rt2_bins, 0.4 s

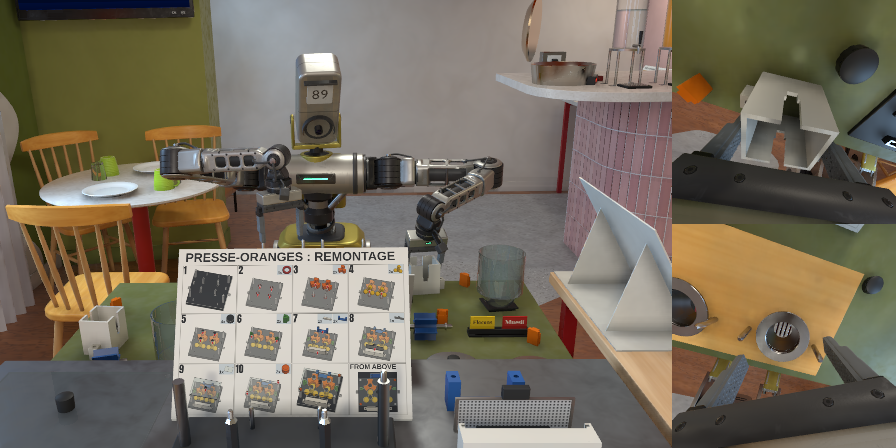R 361 -80 221, 1 1 -100, 49 -87 0, 96. L 236 312 72, -31 -5 -95, 15 -99 0, 86. Base. Camera 1909 116 762, -95 -3 -31, -3 100 -2

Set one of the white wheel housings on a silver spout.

0 162 61 133 139 115 99 32 129 126 186 129 129 124 76 128 128 128
